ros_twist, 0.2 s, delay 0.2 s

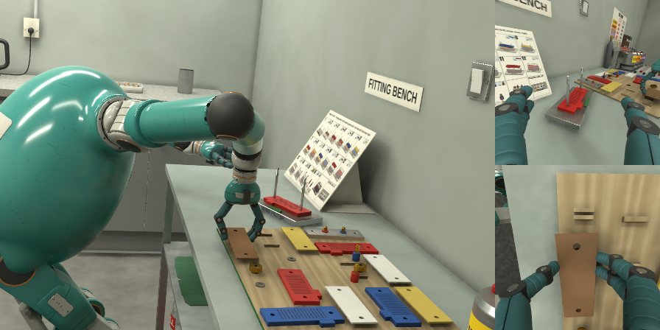R 342 -325 38, 4 6 -100, 96 -29 2, 51, tips 0 -35 146, 12 34 146, -12 33 147. L 559 19 129, 42 -90 -8, -91 -42 0, 126, tips 0 75 145, 12 -74 147, -12 -74 147. Base. Camera -479 -1547 583, 54 80 -24, 84 -53 11

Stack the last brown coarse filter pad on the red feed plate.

right_twist: {linear: {x: 0.007, y: 0.007, z: 0.096}, angular: {x: 0.00, y: 0.00, z: 0.00}}
right_gripper: {position: 0.037}
right_thumb: {thumb_x: 0.000, thumb_y: 0.000, thumb_z: 0.000}
right_index: {index_x: 0.000, index_y: 0.000, index_z: 0.000}
right_middle: {middle_x: 0.000, middle_y: 0.000, middle_z: 0.000}
left_twist: {linear: {x: 0.000, y: 0.000, z: 0.000}, angular: {x: 0.00, y: 0.00, z: 0.00}}
left_gripper: {position: 0.126}
left_thumb: {thumb_x: 0.000, thumb_y: 0.000, thumb_z: 0.000}
left_index: {index_x: 0.000, index_y: 0.000, index_z: 0.000}
left_middle: {middle_x: 0.000, middle_y: 0.000, middle_z: 0.000}
cmd_vel: {linear: {x: 0.000, y: 0.000}, angular: {z: 0.00}}
